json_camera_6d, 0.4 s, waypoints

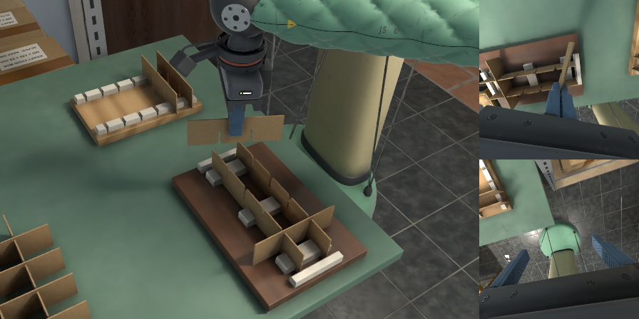R -147 -478 1136, -6 71 70, -50 -63 60, 110. L -7 -52 838, -6 71 70, -16 -70 70, 1. Camera 696, 6 -72 -70
{"right": {"position": [-0.147, -0.478, 1.136], "rotation": [-0.866, 0.313, -0.390, -0.497, -0.627, 0.600], "gripper": 0.110}, "left": {"position": [-0.007, -0.052, 0.838], "rotation": [-0.986, 0.067, -0.154, -0.157, -0.697, 0.700], "gripper": 0.001}}

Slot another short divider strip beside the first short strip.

{"right": {"position": [-0.147, -0.478, 1.136], "rotation": [-0.866, 0.312, -0.391, -0.497, -0.626, 0.601], "gripper": 0.110}, "left": {"position": [0.053, 0.011, 0.796], "rotation": [-0.854, 0.325, -0.405, -0.516, -0.618, 0.592], "gripper": 0.000}}
